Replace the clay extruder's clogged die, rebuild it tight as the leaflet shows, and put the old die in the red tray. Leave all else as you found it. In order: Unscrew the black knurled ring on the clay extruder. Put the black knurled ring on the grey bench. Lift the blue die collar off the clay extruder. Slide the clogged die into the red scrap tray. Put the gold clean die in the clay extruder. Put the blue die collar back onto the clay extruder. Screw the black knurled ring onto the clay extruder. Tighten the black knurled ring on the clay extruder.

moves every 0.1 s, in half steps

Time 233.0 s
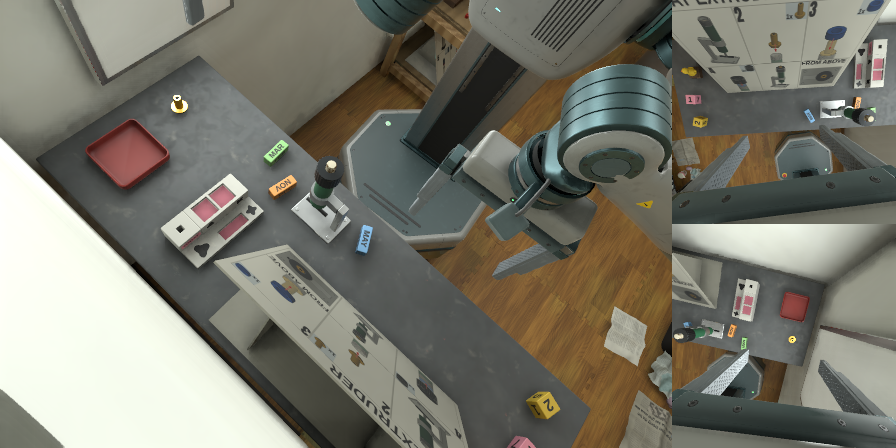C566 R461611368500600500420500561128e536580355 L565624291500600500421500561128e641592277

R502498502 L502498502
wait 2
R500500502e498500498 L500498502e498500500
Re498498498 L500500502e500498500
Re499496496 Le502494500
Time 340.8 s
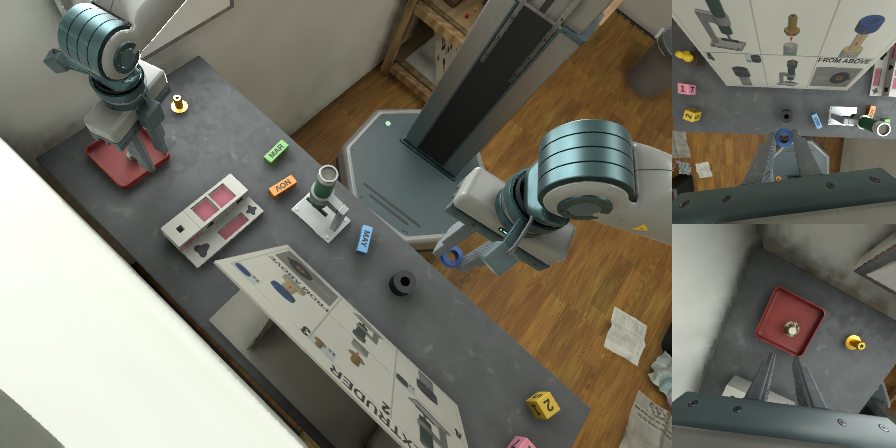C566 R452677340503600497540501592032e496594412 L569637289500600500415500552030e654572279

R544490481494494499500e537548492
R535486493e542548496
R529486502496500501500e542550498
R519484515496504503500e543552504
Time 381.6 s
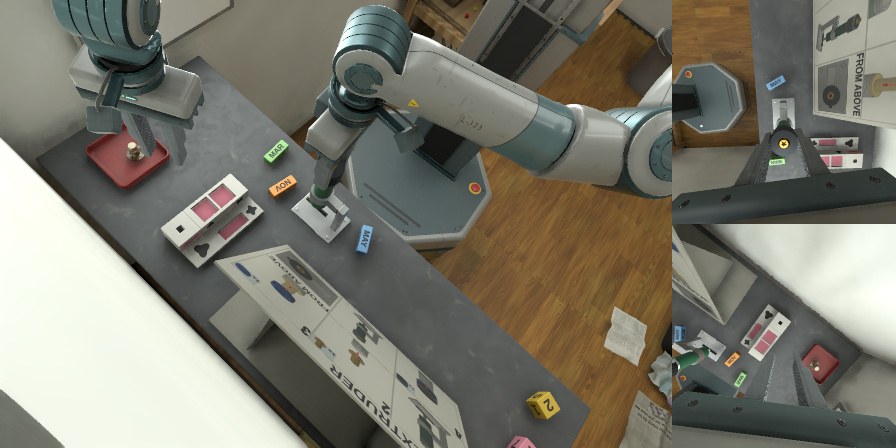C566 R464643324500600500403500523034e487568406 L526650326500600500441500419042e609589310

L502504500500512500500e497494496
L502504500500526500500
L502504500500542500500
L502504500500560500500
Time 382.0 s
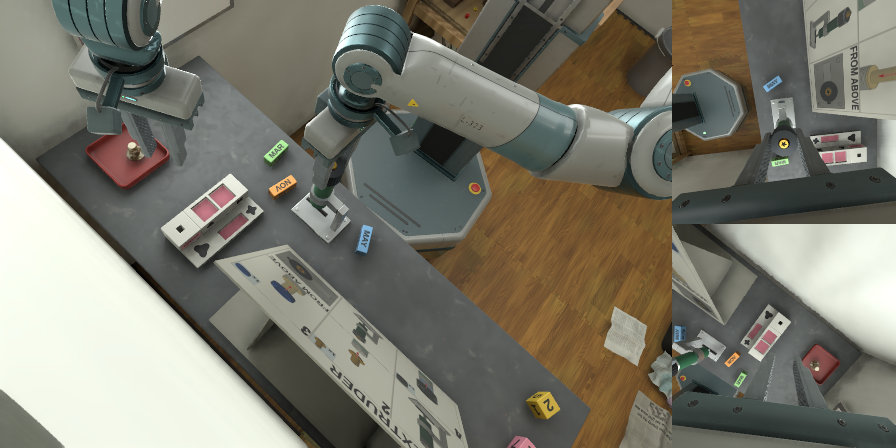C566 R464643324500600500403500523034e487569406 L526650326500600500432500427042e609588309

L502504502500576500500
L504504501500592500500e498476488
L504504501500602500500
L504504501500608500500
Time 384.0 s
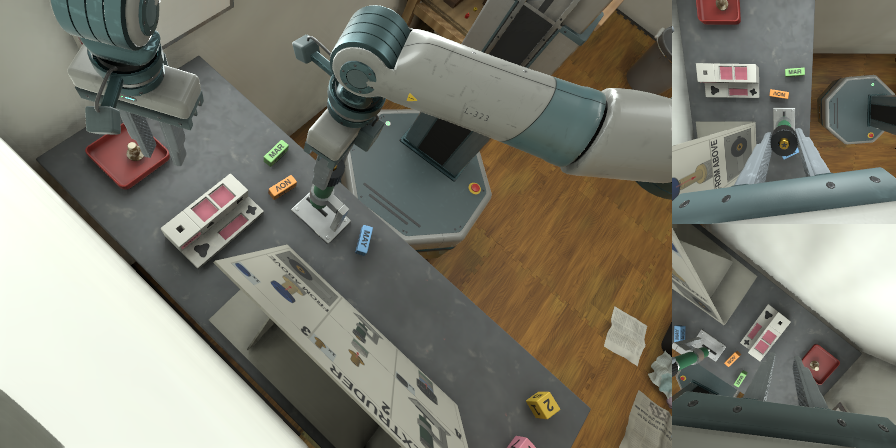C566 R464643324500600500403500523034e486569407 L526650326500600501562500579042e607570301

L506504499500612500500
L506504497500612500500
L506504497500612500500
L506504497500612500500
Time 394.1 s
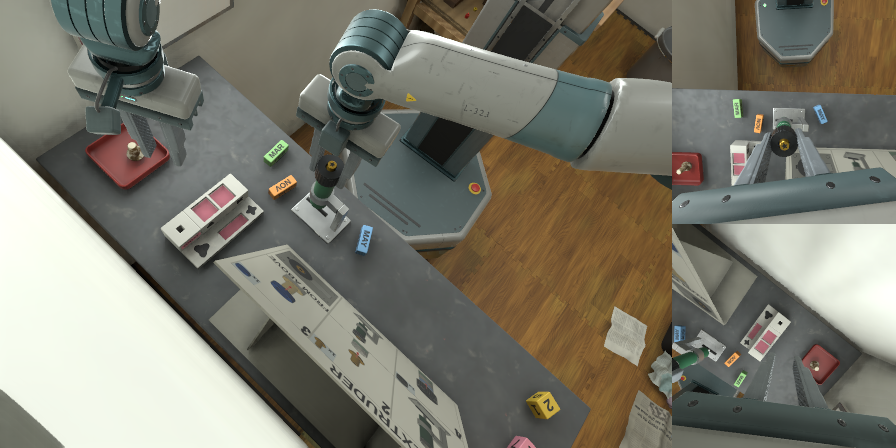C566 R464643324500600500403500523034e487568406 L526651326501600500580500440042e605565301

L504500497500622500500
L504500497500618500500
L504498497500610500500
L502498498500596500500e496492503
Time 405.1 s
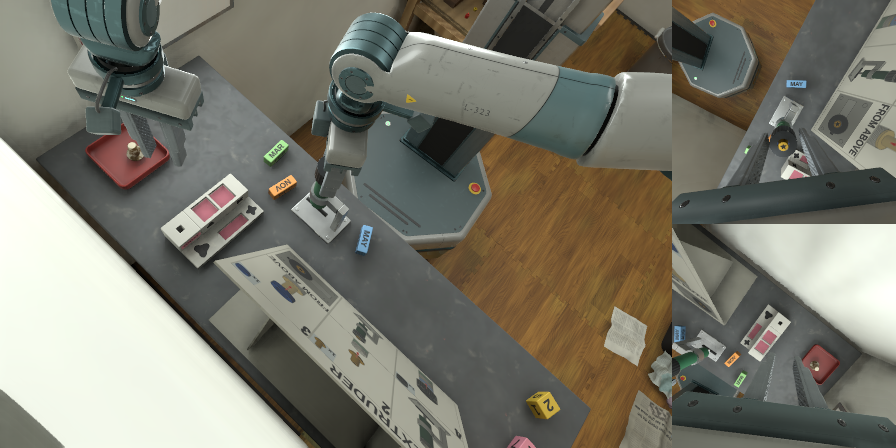C566 R464643324500600500403500523034e486568407 L526652325501600500493500400055e605562301

L502498502500448500500
L502498502500424500500e499506504
L504498499500400500500
L504498499498382500500
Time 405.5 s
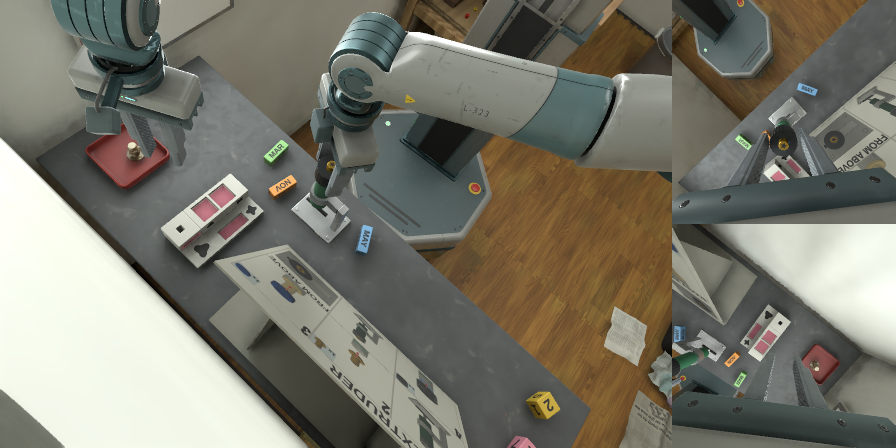C566 R464643324500600500403500523034e486568407 L525652326501600500531500405055e605563301

L504498499498370500500
L504498501498366500500e503514504
L502498502500364502500
L504498499500364500500
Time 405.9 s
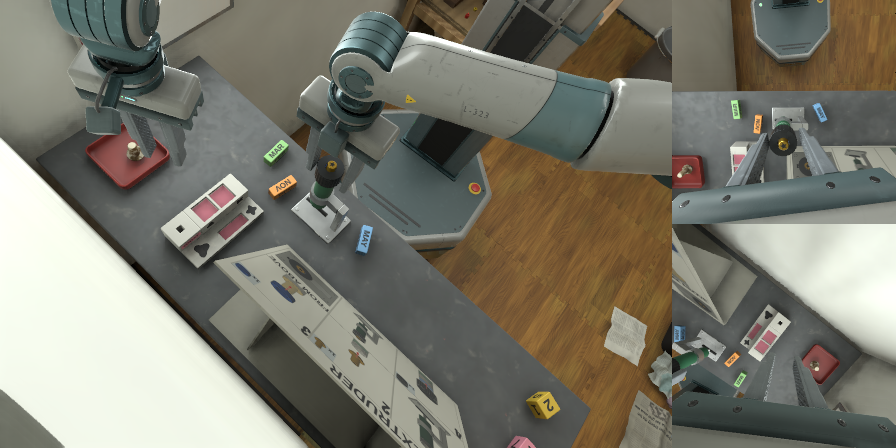C566 R464643324500600500403500523034e486568407 L526652325500600500588500452055e605565301

L504498499500362500500e503512504
L504498499500362500500
L502498502500362500500
L502498502500364500500
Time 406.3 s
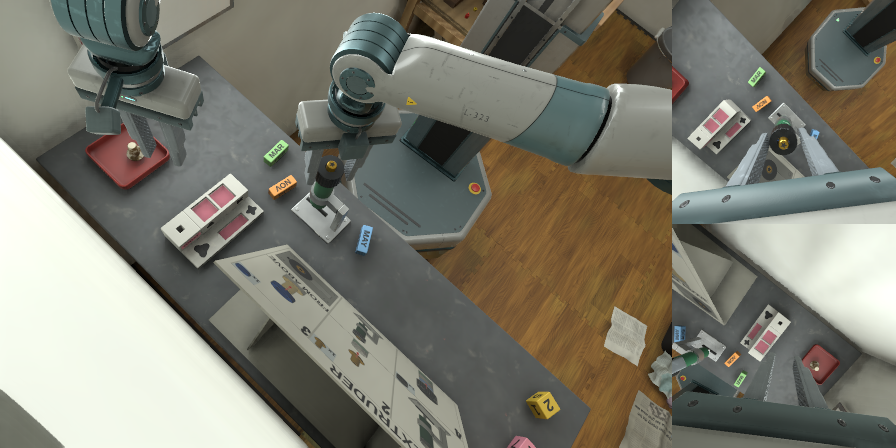C566 R464643324500600500403500523034e486568407 L526652325500600501595500530055e606567301

L502498502500364500500
L504498501500364500500e501518506
L504498501500362500500
L504498499500362500500
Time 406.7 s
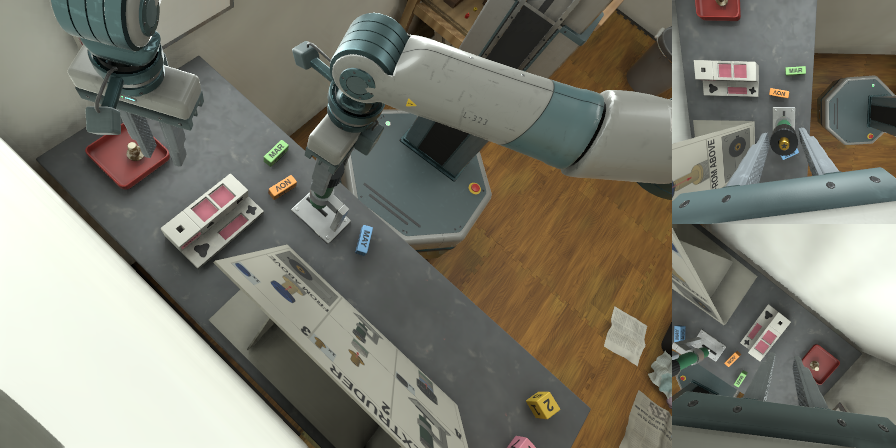C566 R464643324500600500403500523034e486568407 L526652326500600501554500584055e607570302

L502498502500362500500
L502500502500364500500e500522510
L502498502500364500500
L502498502500364500500
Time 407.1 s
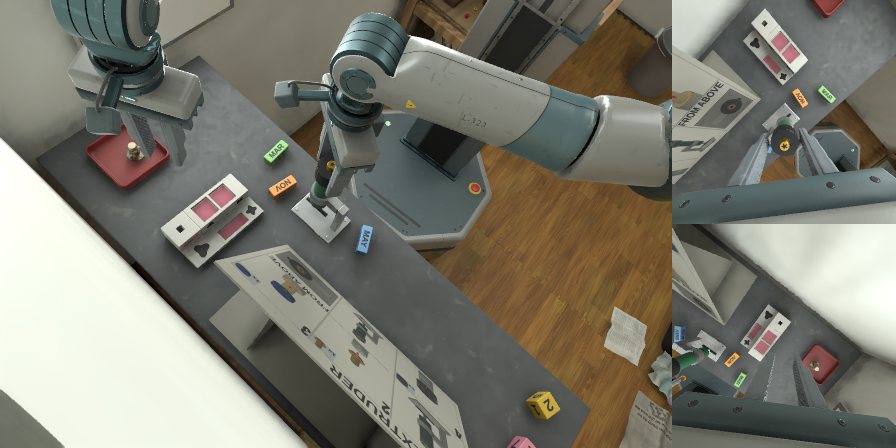C566 R464643324500600500403500523034e486568407 L526652326500600500468500595055e608574303

L502496502500362500500
L504496501500362500500e500524512
L504496499500362500500
L504498499500364500500
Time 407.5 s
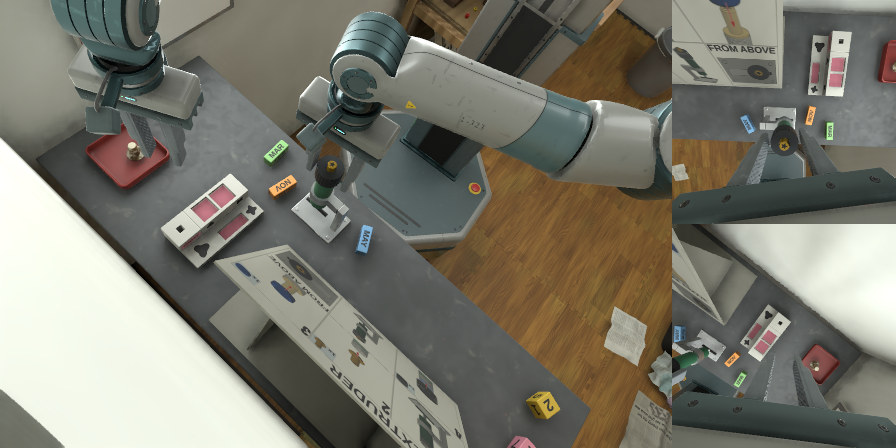C566 R464643324500600500403500523034e486568407 L526652326500600500410500543055e608578304

L502500500500364500500
L502500502498364500500e498528516
L502498502498366500500
L502498502498378500500
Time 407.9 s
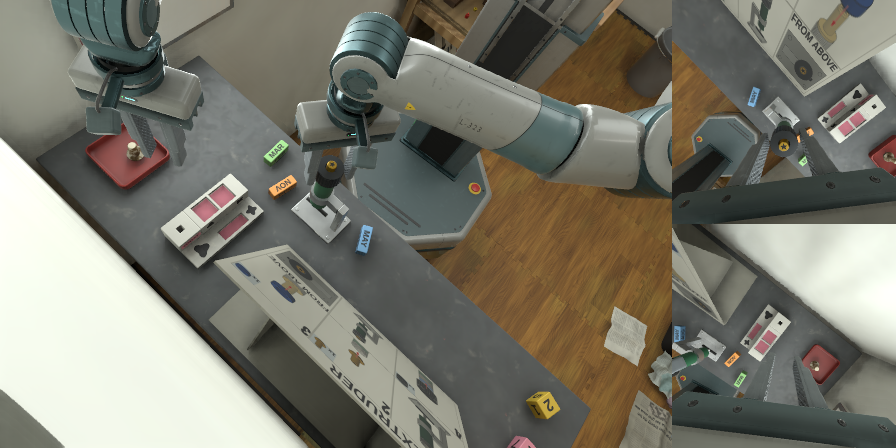C566 R464643324500600500403500523034e486569407 L526652326500600499406500466055e609583306

L504498499500394500500
L504498499500418502500
L504498499500442500500
L502498500500466500500
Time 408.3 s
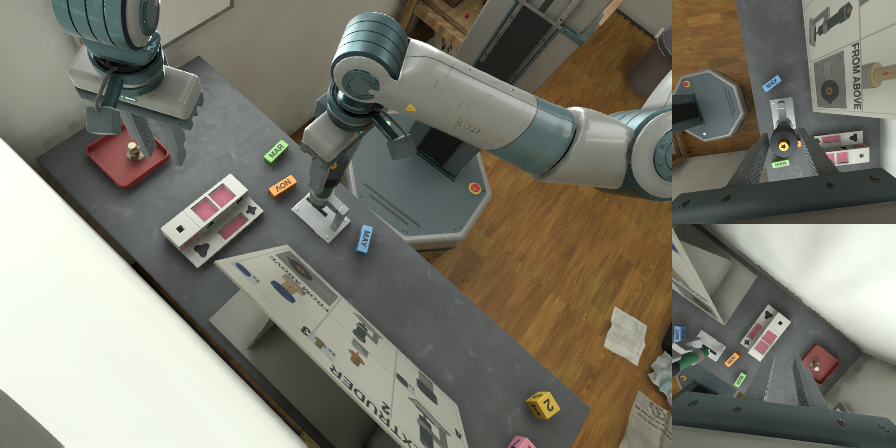C566 R464643324500600500403500523034e486569407 L526652326500600500436500423055e610588309

L502498502500484500500
hold
hold
L504498499
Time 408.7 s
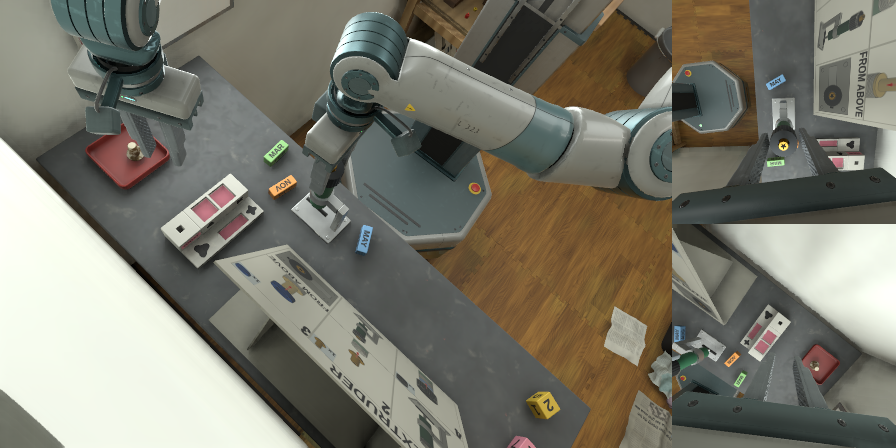C566 R464643324500600500403500523034e486569407 L525652326500600500442500419055e609588309

hold
L504498499500500500460
L504498499500500500460
L502498502500500500460
L502496500500500500490e494492501
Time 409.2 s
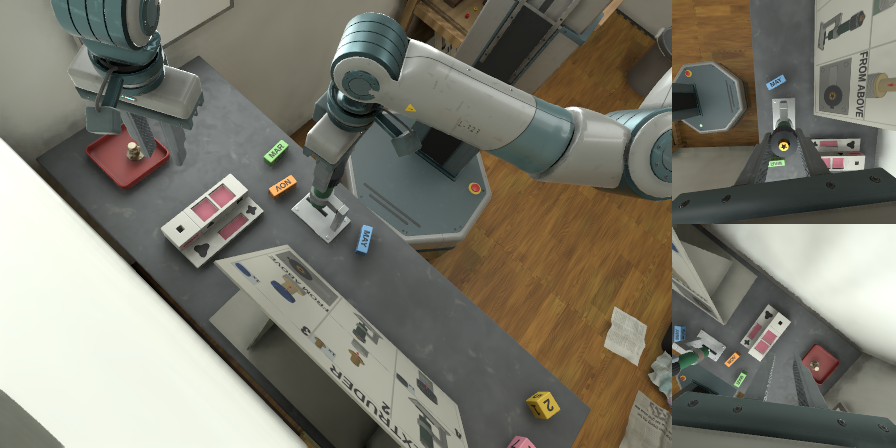C566 R464643324500600500403500523034e486569407 L526652326501600500442500419042e609588309

L502498500498500500490e494492501
L502498500500506500490e496490499
L502498500500514502500
L502498500500530502500
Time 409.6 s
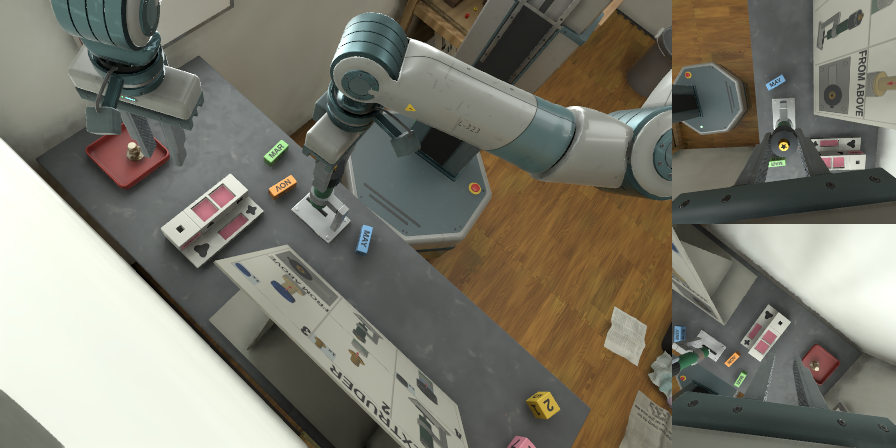C566 R464643324500600500403500523034e487568406 L526652326501600500439500420042e609587309

L502498500500546500500
L502498500500566500500
L502498500500582502500
L502498500500598502500e494474489
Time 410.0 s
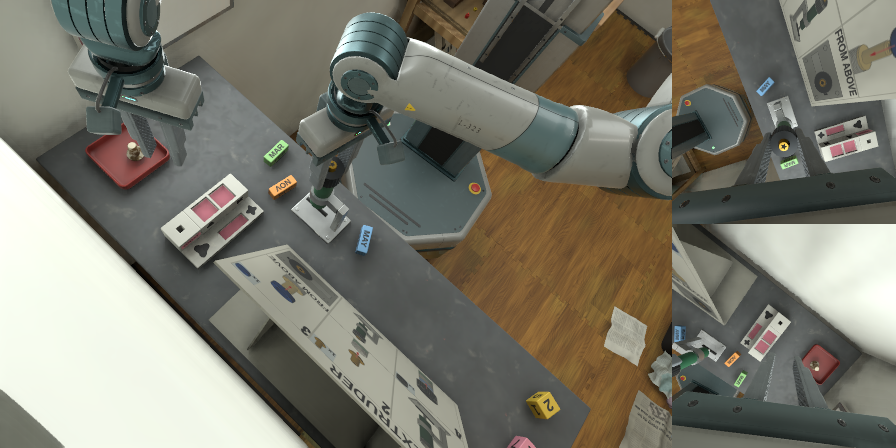C566 R464643324500600500403500523034e487568406 L526652326500600500417500445042e609585308

L502498500500608502500
L502498500500614500500
L502498500500616500500
L502498500500616500500e495474491
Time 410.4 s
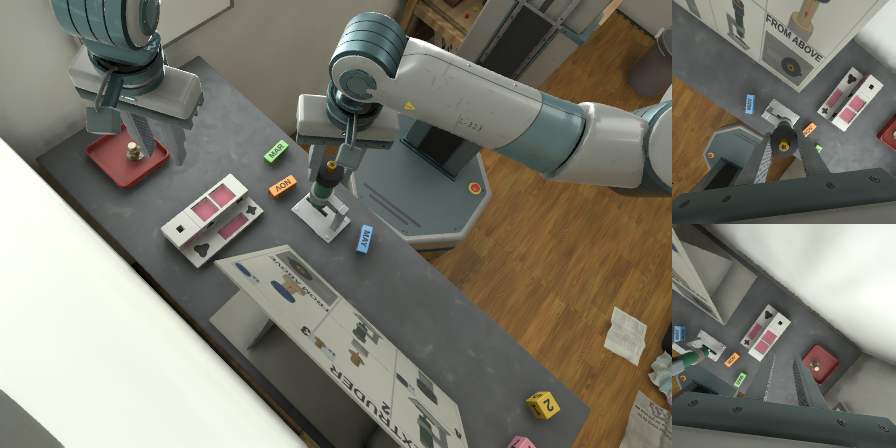C566 R464643324500600500403500523034e487568406 L526652326500600500400500506042e608581306

L504498501500616500500
L504498501500616500500
L504498501500616500500
L506498501500616500500e495476493
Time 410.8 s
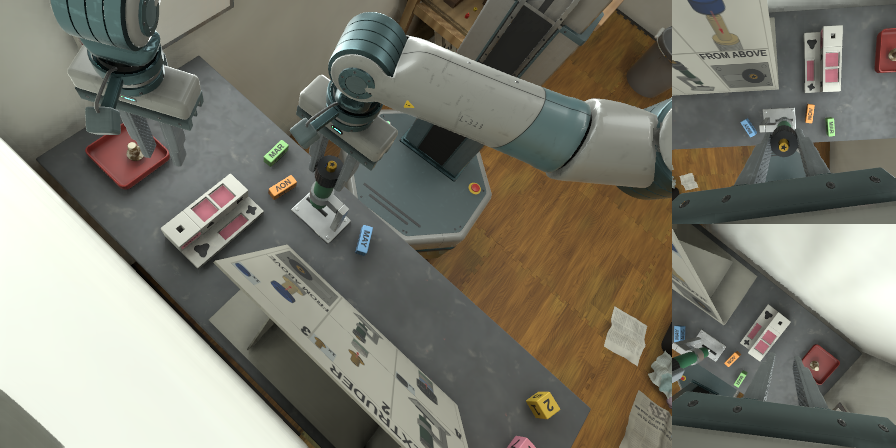C566 R463643324500600500403500523034e486568407 L526652326500600500426500567042e608577304

L506498501500616500500
L506498501500616500500
L506498501500618500500
L506498501500618500500
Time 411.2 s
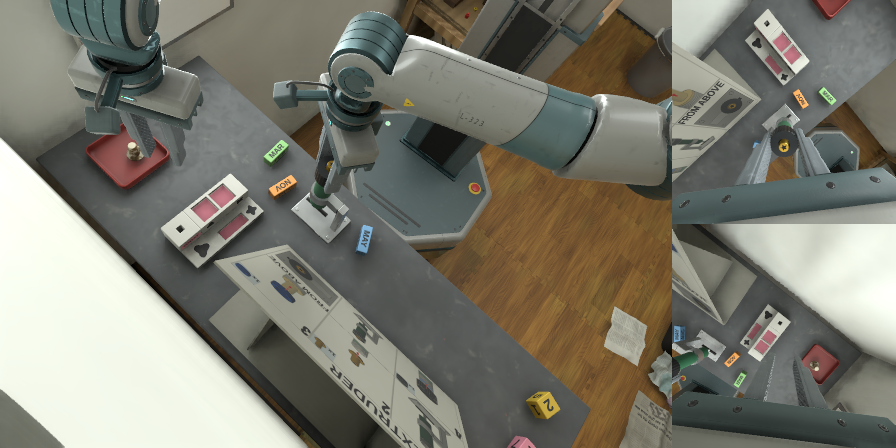C566 R463643324500600500403500523034e486569407 L526652326500600500484500599042e607574303

L506498499500618500500e493478497
L506498499500616500500
L506498499500616500500
L506498499500616500500
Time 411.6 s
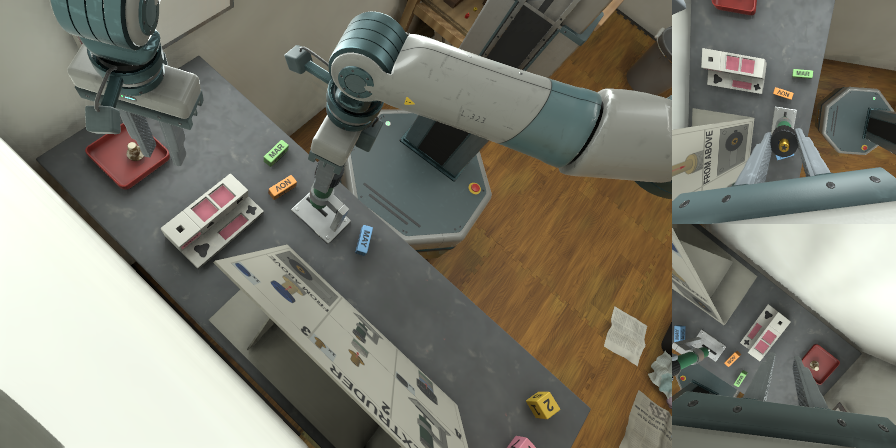C566 R463643324500600500403500523034e486568407 L526652326500600500549500587042e606570302

L506498499500616500500
L506498497500616500500e496484499
L506498497500616500500
L506498497500616500500
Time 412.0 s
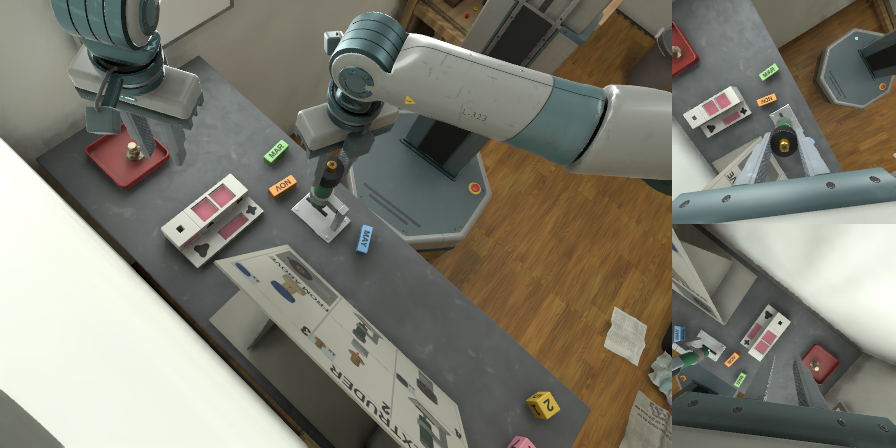C566 R464643324500600500403500523034e487568407 L526652326500600500589500545042e606568301

L506498497500616500500
L504498497500616500500
L503498495500618500500e488486504
L503498495500618500500
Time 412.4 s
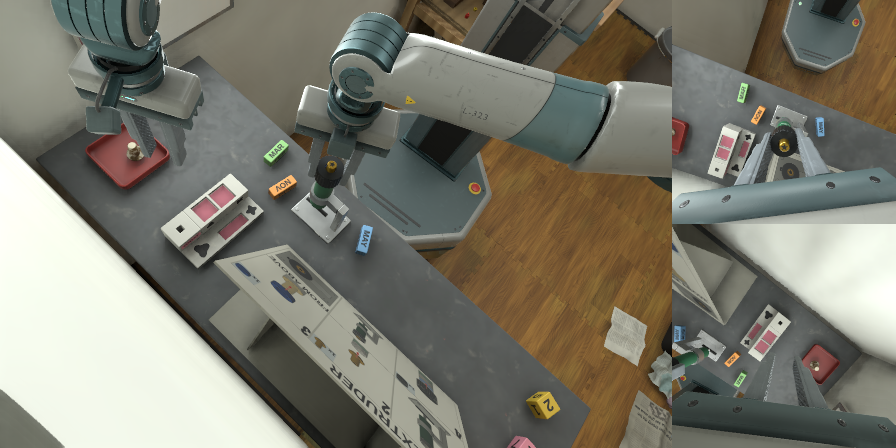C566 R464643324500600500403500523034e487568406 L526652326500600501596500471042e606566301

L503498495500616500500
L503498495498616500500
L504498497498614500500
L504498497498610500500e492488503
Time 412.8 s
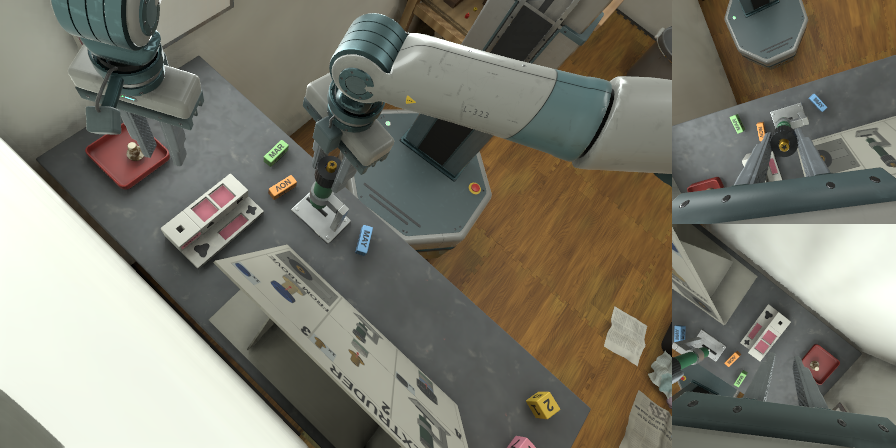C566 R464643324500600500403500523034e487568406 L526653326500600500556500417042e605564301

L504498497498602500500
L504498497498588500500
L504498497498572500500
L504498497500550500500
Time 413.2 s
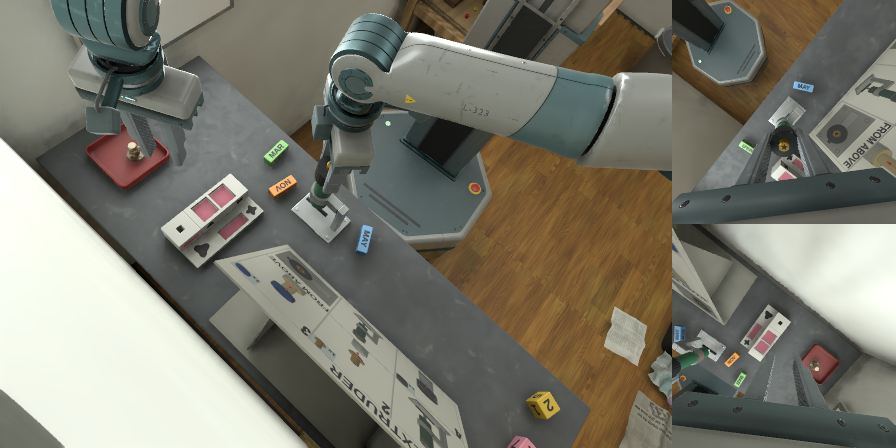C566 R464643324500600500403500523034e487568406 L526653326501600500506500400042e605562301

L504498497500534500500
hold
hold
hold
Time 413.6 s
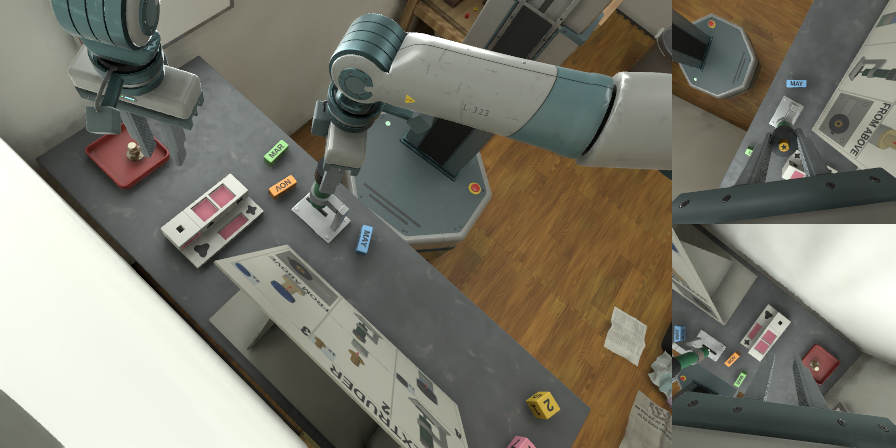C566 R464643324500600500403500523034e487568406 L526653326501600500490500400042e604562301

hold
L502498498500500500514
L502498498500500500513
hold
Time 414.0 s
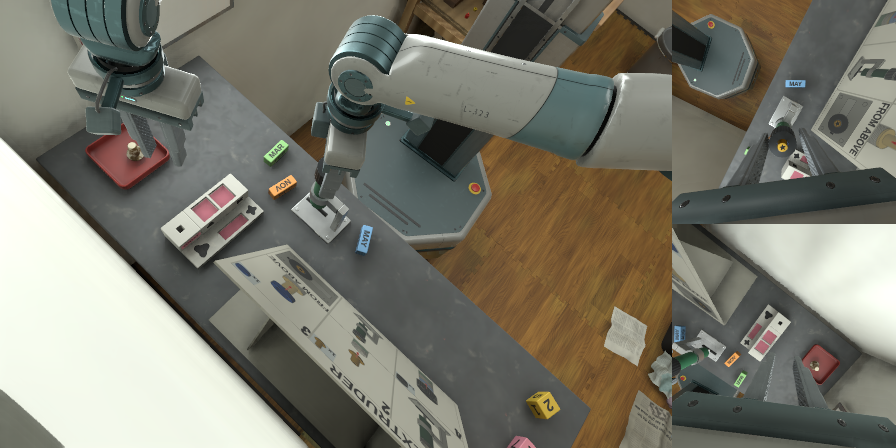C566 R464643324500600500403500523034e487568406 L526653325501600500490500400055e604562301

hold
L502496502500498500500
L504496501500488500500
L504496501500474502500
L504498501498448502500e496504503
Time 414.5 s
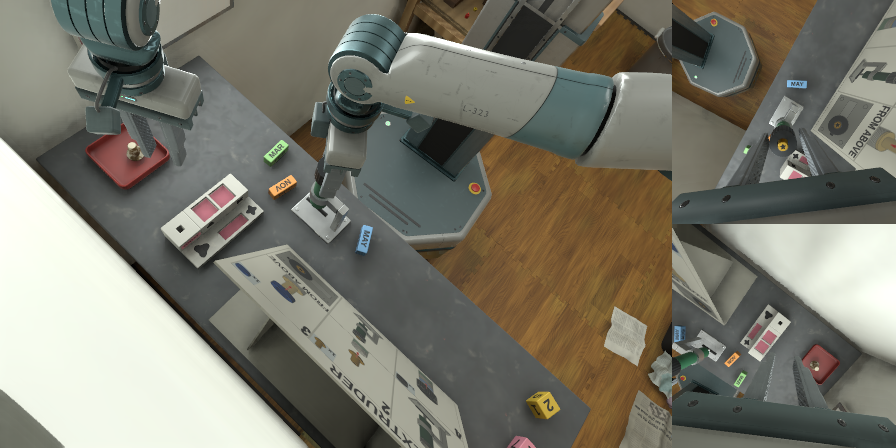C566 R464643324500600500403500523034e486568407 L526652325501600500496500400055e605562301

L504500501498424500500
L502500502500400500500
L502498502500384500500e501510504
L502498502500374500500
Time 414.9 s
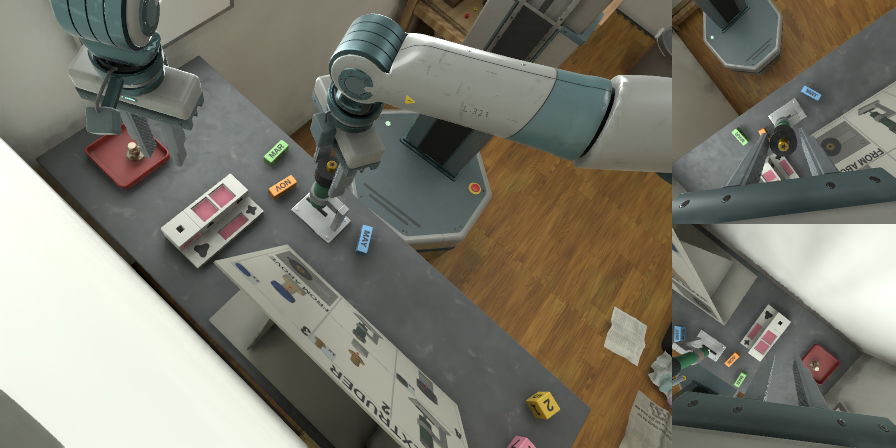C566 R464643324500600500403500523034e486568407 L526653325500600500537500407055e605563301

L504498501500370500500
L504498501500370500500
L504498499500370500500e501514504
L502496500500370500500
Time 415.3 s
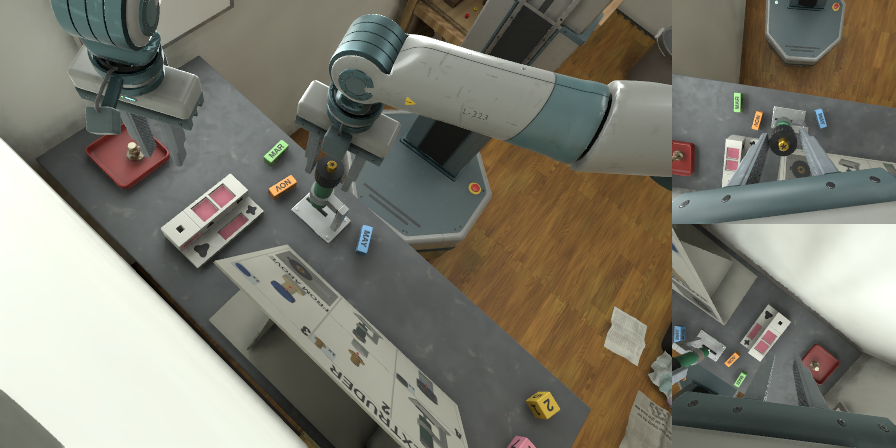C566 R464643324500600500403500523034e486569407 L526653325501600501594500466055e605565301

L502498500500370500500
L502498502500370500500
L504498501500370500500e501516506
L504498501498368500500
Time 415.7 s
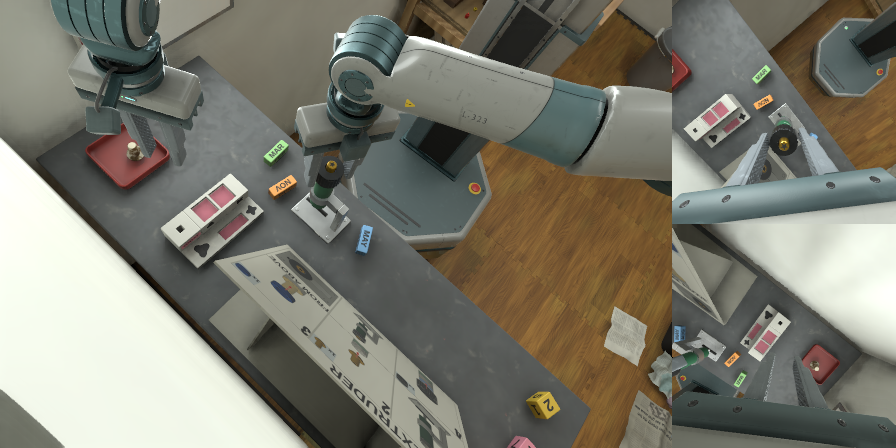C566 R464643324500600500403500523034e486569407 L526653325500600501592499540055e606568301

L504498501498368500500
L504500501500370500500
L502498502500370500500e501520508
L502496500500370500500
